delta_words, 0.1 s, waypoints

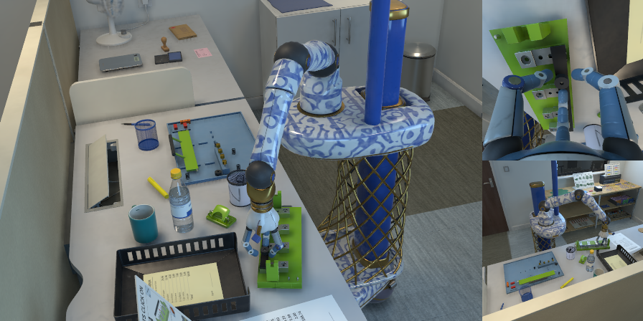R -1 1037 1158, 0 100 1, -74 -1 67, 35, tips 0 -26 146, 23 12 146, -22 14 147. Base. Camera 1106, -3 54 84, 100 6 0

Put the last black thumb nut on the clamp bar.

R up 15 tipaway 0 open 1t500500500i500501500m499499500 B500500500
